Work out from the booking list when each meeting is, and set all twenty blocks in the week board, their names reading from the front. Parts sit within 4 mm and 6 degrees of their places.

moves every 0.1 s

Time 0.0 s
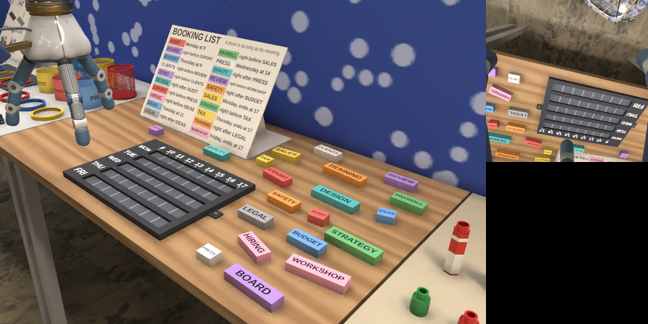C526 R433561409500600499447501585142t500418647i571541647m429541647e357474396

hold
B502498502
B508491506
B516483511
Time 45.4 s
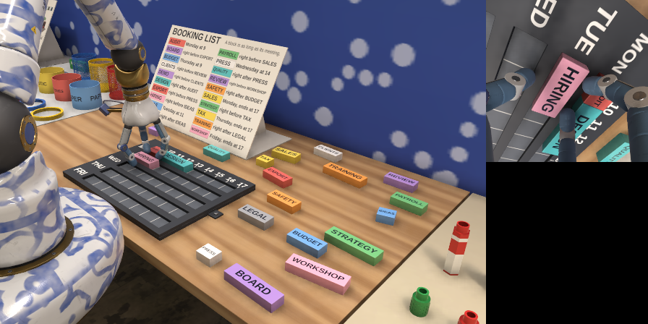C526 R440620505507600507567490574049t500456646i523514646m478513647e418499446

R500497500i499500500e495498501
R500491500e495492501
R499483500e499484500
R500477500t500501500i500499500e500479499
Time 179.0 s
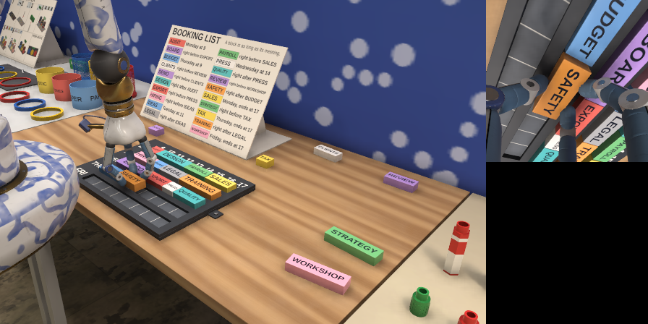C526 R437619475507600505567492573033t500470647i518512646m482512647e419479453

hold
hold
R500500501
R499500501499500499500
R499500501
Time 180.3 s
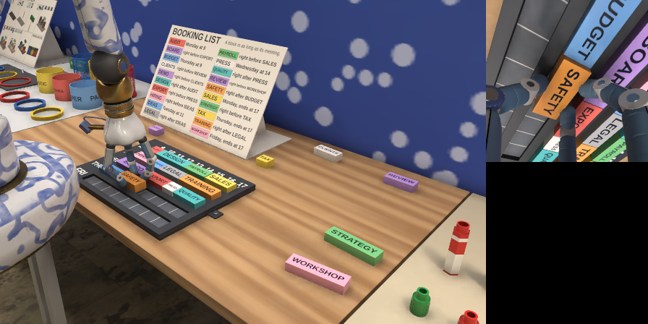C526 R437620475507600504567492573033t500470647i518512646m482512647e418479454

R500501500
R500501500
R500501500
R499501500
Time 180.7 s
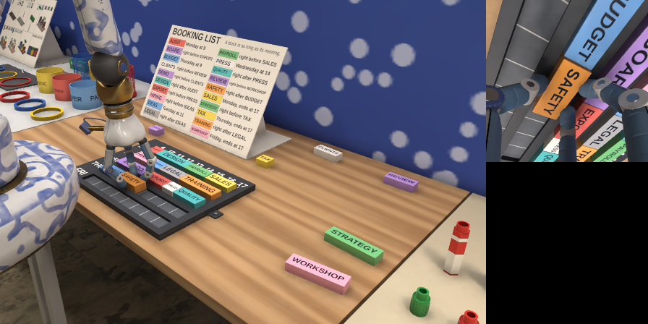C526 R437620475507600504567492573033t500470647i518512646m482512647e419480455

hold
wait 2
Rt500494500i503502500m497502500
Rt500495499m497502499
Ri503502499
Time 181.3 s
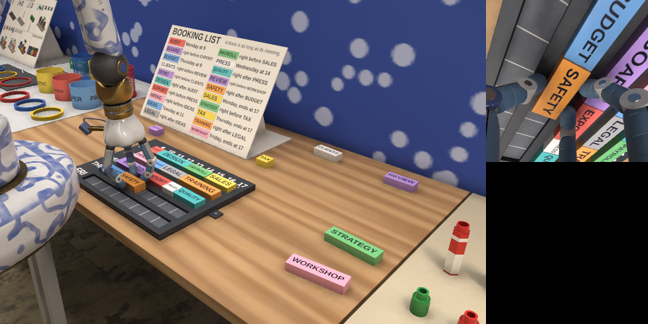C526 R437621475507600504567492573037t500467647i519513646m480513647e418480455

R500500500t500494499i503501499m497502500
Rt500492501i503501500m498501501
Rt500491501m499500501
Ri502500501
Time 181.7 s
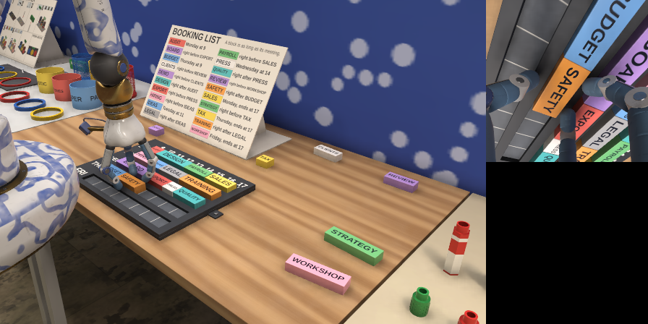C526 R437621475507600504567492573046t500459647i522514646m478514647e418480455

Rm500499500
hold
hold
R500495500
R500490499
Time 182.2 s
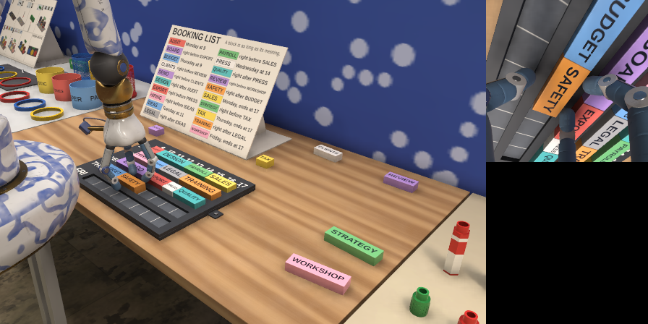C526 R437620475507600504567492573049t500456647i523514646m478513647e418479454

R503483498
R508479496t500501500
R520481490
R532486485
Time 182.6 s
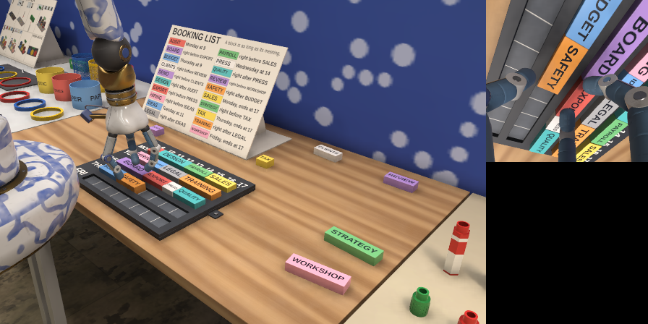C526 R441612473508600505567491573048t500457647i523514646m478513647e418474447

R542493481
R546498479500501500500
R547499478
R546499478501501500500
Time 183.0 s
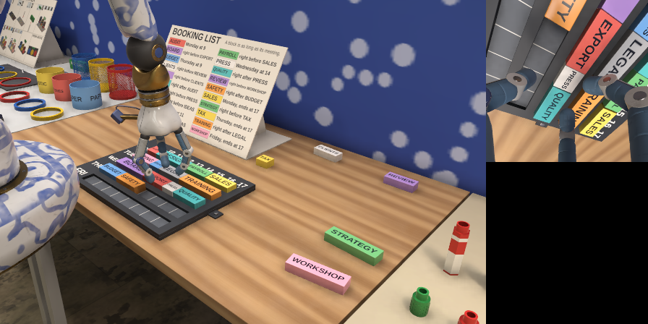C526 R460610465507600505568492573048t500457647i523514646m478513647e430474437

R547500478
R548500478
R546500479
R546500478501501499500
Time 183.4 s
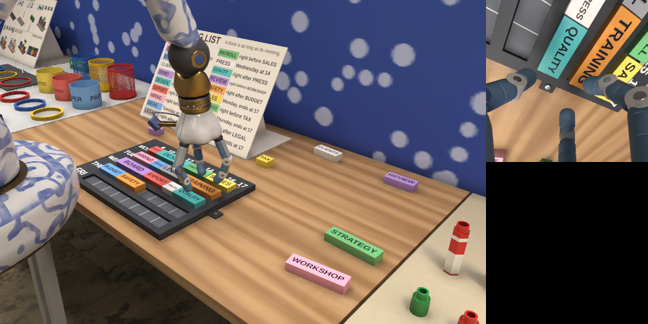C526 R478610457507600506568491573048t500457647i523514646m478513647e442478428

R546500478
R547500478
R547500478
R547500477501501499500
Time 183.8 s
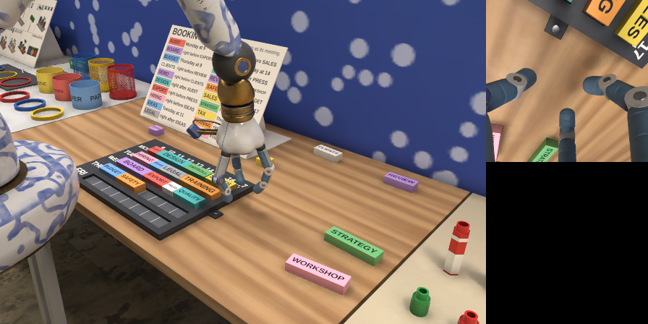C526 R499610447507600506569491572048t500457647i523514646m478513647e452483420

R546500477
R546500478
R545500479
R545499478501501499500
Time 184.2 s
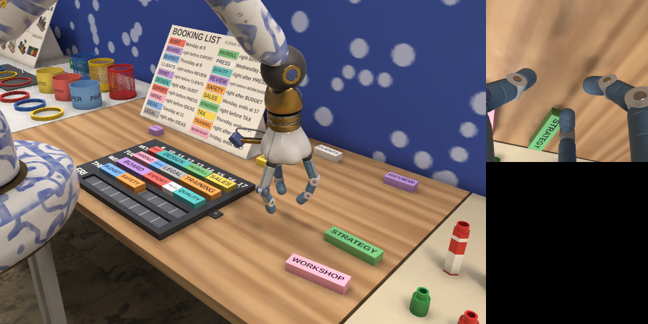C526 R519610438507599507569490571048t500457647i523514646m478513647e461492413

R545499478
R546500478
R545502479
R539504482500501499500
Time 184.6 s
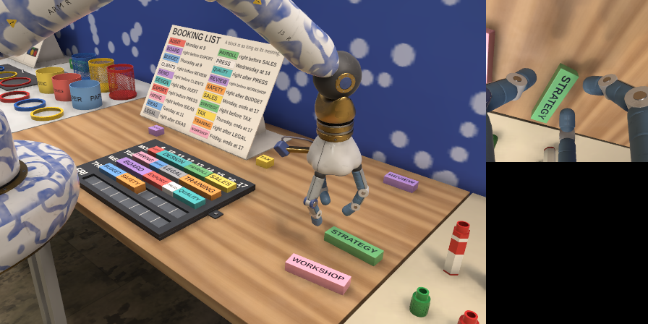C526 R539610428507599508570489571048t500457647i523514646m478513647e470504407

R530508486
R522511490
R512512495
R504510499
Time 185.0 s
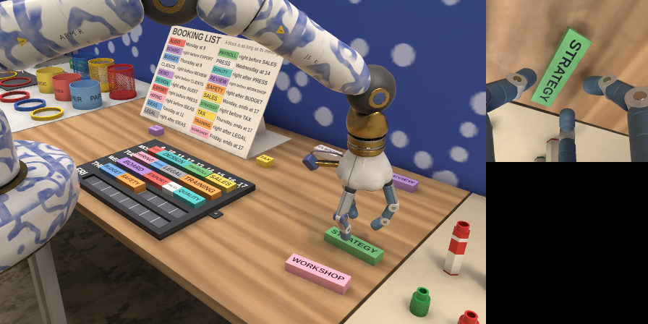C526 R551614423507599508570489570048t500457647i523514646m478513647e475516406

R500505501
hold
R500500500
hold
hold
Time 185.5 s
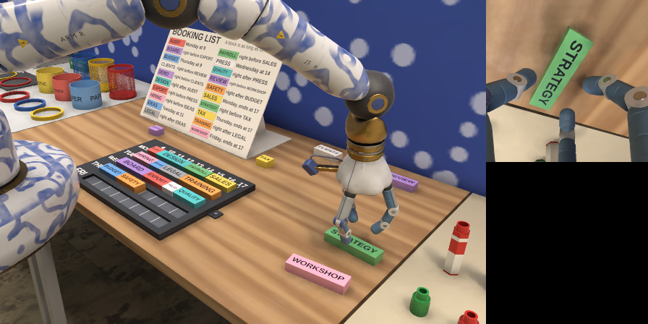C526 R551616423508599508570489570048t500457647i523514646m478513647e475516406

R500502500
R500504501
R499507501
R499510501
